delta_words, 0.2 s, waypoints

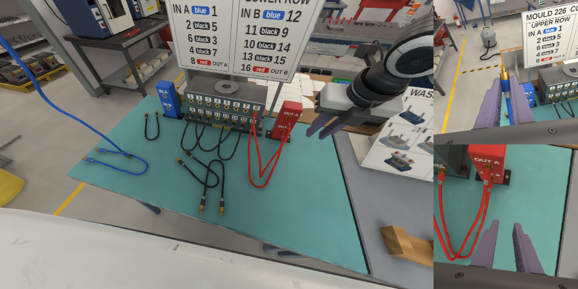R 297 318 292, 8 96 28, 96 0 -28, 25. L -408 -9 371, 32 44 84, 93 0 -36, 15. Base. Head 10 52. Camera 1366, 0 79 62, 100 0 0

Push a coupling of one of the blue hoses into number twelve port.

R left 1 down 1 tipaway 0 L down 1 tipaway 0 close 15 B500500500 E498495
